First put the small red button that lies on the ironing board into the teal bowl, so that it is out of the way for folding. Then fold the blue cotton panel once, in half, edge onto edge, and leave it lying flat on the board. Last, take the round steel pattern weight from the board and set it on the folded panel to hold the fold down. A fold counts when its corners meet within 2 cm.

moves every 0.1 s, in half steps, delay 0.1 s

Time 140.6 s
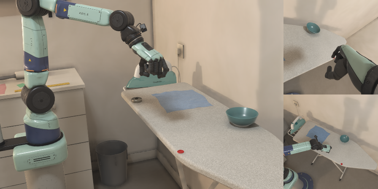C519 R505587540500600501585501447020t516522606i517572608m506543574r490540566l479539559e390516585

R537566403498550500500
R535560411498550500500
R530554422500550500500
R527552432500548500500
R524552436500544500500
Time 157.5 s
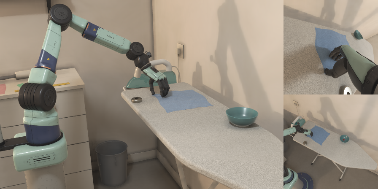C519 R511632641501600500591500458045t515517624i521577625m504576625r488577622l472579609e401536635

Ri500496500r500495500l500495500
Rt500505500i500496500m500495500r500495500l500495500
Rt500505500i500496500m500495500r500495500l500495500
Rt500502500i500496500r500495500l500495500
Rt500501500i500496500m500495500r500495500l500495500
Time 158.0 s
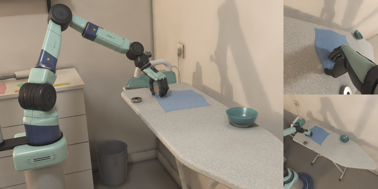C519 R511632641500600500591500458037t515517625i521570625m504569625r488568622l472570609e401536635

Ri500496500m500495500r500495500l500495500
Ri500496500m500495500r500495500l501495500
Ri500496500m500495500r500495500l501495500
Ri500496500m500495500r500495500l500495500
Ri500495500m500495500r500495500l500495500
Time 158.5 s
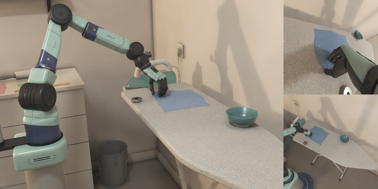C519 R511632641501600500591500458031t515517625i521564625m504562625r488560622l473562609e401536635

Ri500495500m500495500r500495500l500495500
Ri500495500m500495500r500495500l500495500
Ri500494500m500495500r500495500l500495500
Ri500494500m500495500r500495500l500495500
Ri500493500m500494500r500494500l500495500
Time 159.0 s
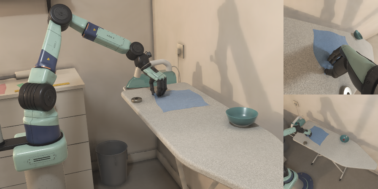C519 R511632641501600500591499458025t515516625i521558626m504555626r488553622l472554609e401536635

Ri500498499m500494500l500495500
Rm500494500
Rt501510499i500493498m500499499
R496508502t501516498i500490498m500499499
Rt502520496i499489497m500498498
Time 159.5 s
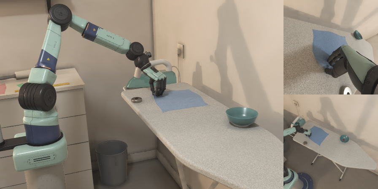C519 R511632641501600500591499458015t515521624i521553626m504548625r488547622l472548609e401536635

Rt501518496i499489496m501496498
Rt501512497m501496499
R500506500
hold
Rt501511497i499493497m500496499
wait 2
R506488499503496510500
R516468496508494521500t501512497
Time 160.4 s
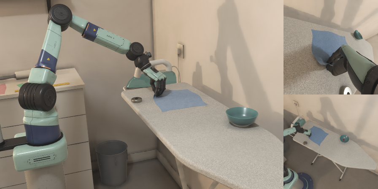C519 R511633641501600500591499458000t516532623i520547624m504546624r488547622l472548609e401536635

R531446491513490533500
R544436486516488540500i500493497
R560448482518486542500
R573468477518484542500
R575490475516486540500
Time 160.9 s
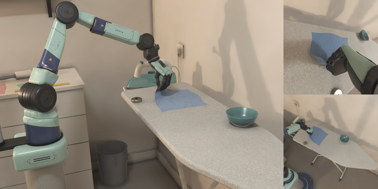C519 R516624639480598506591521464000t516532623i522546624m504547625r488547622l472548609e413533624

R566504478515488534500t500513497
R546508484512492523500
hold
hold
hold
